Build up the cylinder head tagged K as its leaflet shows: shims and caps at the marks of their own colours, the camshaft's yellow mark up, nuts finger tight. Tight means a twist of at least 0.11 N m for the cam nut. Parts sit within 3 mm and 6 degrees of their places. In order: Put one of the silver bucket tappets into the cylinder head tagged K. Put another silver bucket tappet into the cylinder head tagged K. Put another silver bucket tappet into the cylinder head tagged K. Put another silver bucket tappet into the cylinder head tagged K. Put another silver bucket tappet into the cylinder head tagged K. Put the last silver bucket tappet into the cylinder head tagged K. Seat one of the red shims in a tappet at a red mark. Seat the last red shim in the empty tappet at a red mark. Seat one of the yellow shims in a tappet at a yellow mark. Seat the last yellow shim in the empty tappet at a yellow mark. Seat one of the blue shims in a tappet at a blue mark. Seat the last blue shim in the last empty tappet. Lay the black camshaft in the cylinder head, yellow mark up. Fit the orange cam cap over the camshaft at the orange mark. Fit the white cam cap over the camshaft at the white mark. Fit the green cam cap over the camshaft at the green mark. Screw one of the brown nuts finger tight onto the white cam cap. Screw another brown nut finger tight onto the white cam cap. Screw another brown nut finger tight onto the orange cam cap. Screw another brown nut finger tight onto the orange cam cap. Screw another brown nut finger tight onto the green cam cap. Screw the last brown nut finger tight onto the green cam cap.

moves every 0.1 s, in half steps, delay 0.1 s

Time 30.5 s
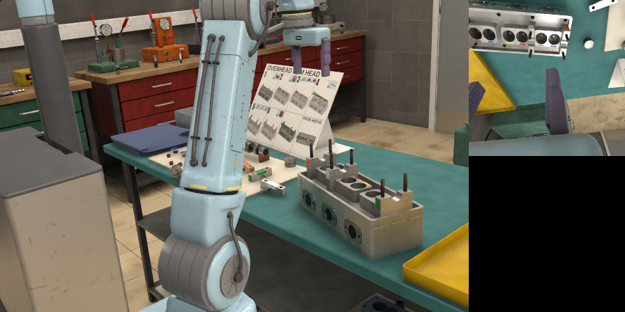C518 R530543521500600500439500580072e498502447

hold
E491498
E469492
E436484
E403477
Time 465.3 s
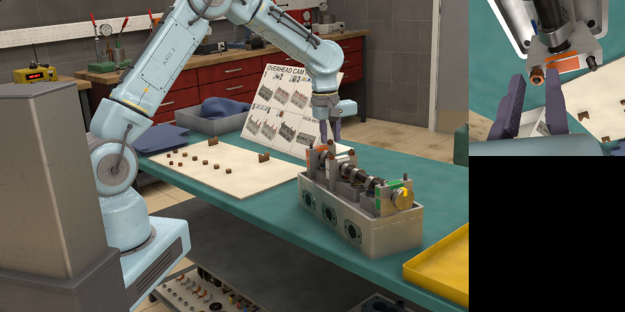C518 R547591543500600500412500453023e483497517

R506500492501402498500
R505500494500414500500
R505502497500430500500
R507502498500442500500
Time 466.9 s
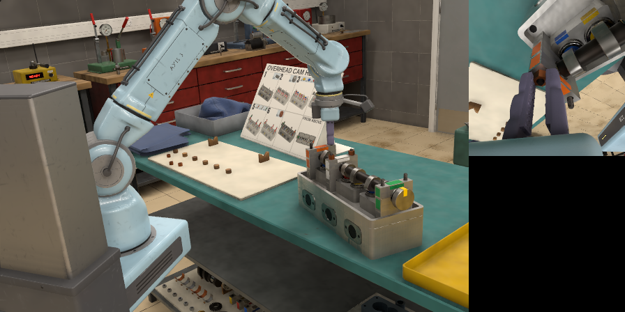C518 R549592543501600501486501401012e488498509

hold
hold
R499502502500508500500
R499502502500516500500
R499502502500526500500e493500515
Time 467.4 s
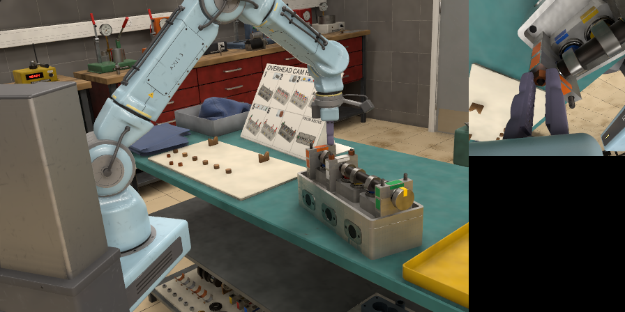C518 R549592543501600500481501402012e488498509

R497502500500536500500
R497502500500544500500
R496502502500552500500
R496502502500554500500
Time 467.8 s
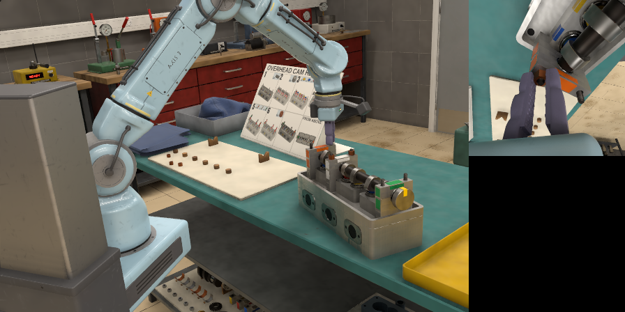C518 R549592543501600500451501413012e486498513

R497502503502554501500
R497502503502556501500
R497502503500556500500
R497502503500556500500
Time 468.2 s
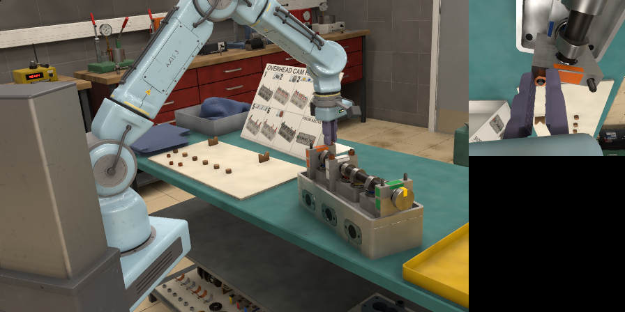C518 R548592543501600501420501440012e484498516

R499502504500556500500
R499502504500554500500
R499502504500554500500
R501502506500554500500
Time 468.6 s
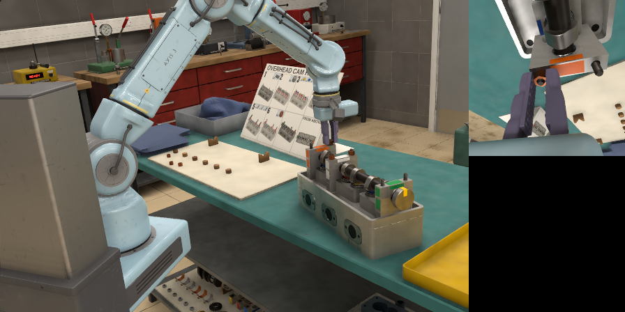C518 R548592544501600500403501476012e482498520

R501502506502556501500
R501502506502556501500e491506526
R502502504500554500500
R502502504500554500500
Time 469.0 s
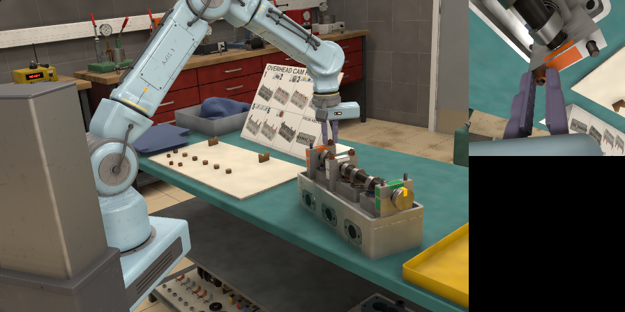C518 R548592544500600501402500518012e480499525

R503502505500554500500
R503502505500556500500
R503502505500556500500
R505502504500554500500
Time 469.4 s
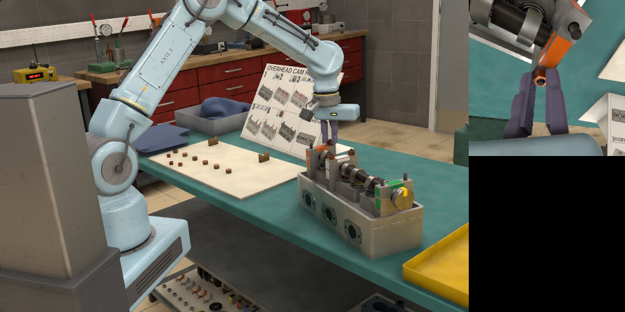C518 R548592545501600500417500556012e479500529

R505502504500554500500
R505502504500556500500
R505502504500556500500
R506502502500556500500
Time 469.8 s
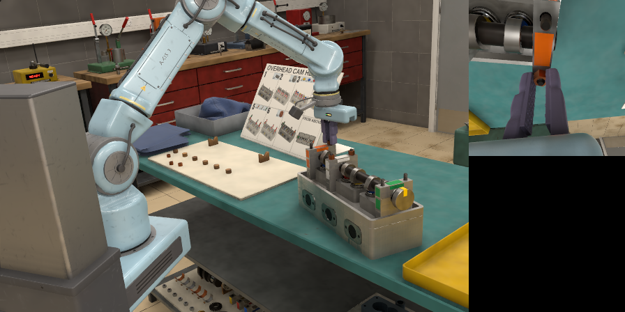C518 R548592545500600500447500585012e477502533

R506502502500554500500
R506502502500554500500
R506502502500554500500
R506502502501554498500e495516525
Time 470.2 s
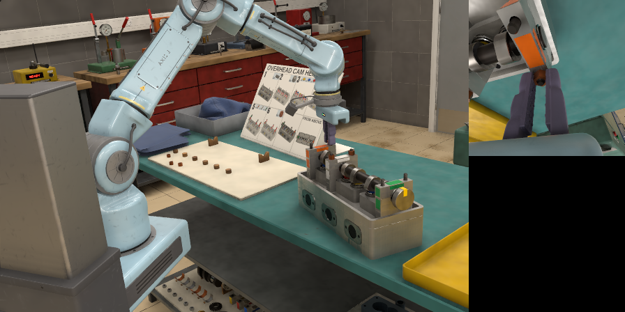C518 R549592546500600500485500599012e476504537

R507502501501554498500e494518526
R506502499500554500500
R506502499500556500500
R506502499500556500500
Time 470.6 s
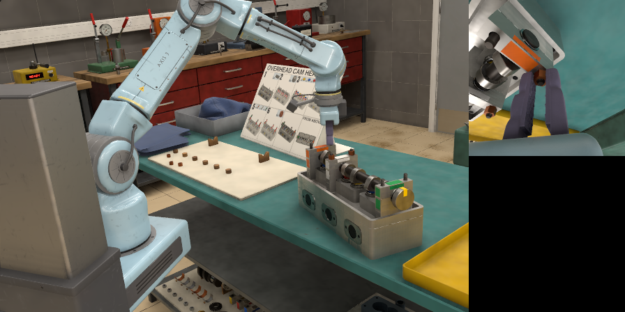C518 R549592546500600500526500597012e475508542

R506502499500554500500
R504502498500554500500
R504502498501556498500
R505502497501556498500
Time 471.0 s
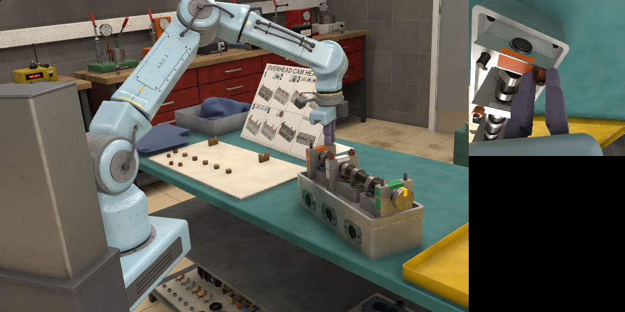C518 R550592545501600500563499578012e474511546

R505502497500554500500
R505502497500554500500
R504502495500556500500e497524523
R503502497500556500500e497524523
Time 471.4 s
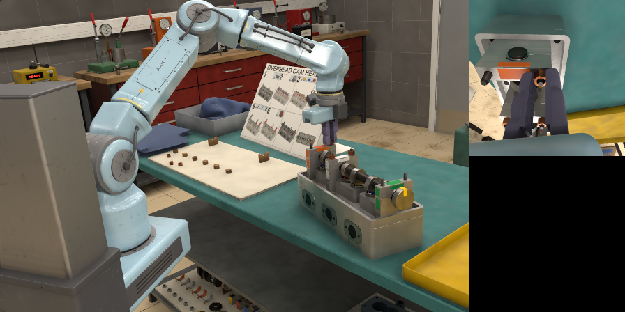C518 R550592545500600500588500547012e473515550

R503502497500556500500e496524520
R503502497500556500500e498522519
R501502496500554500500e498522519
R501502496501554498500e498522519
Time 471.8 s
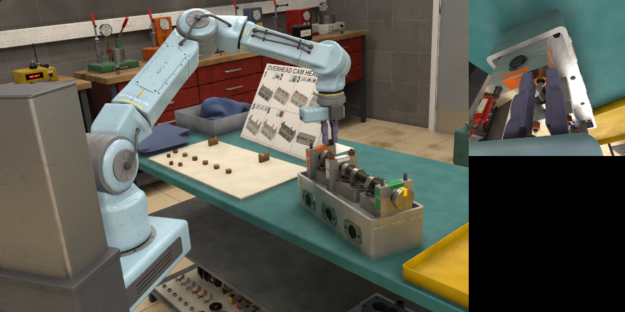C518 R551592544500600500600500507012e473520554

R501502496500554500500e498524519
R501502496500554500500e499524517
R501502496500556500500e497524516
R500502497500554500500e497526516
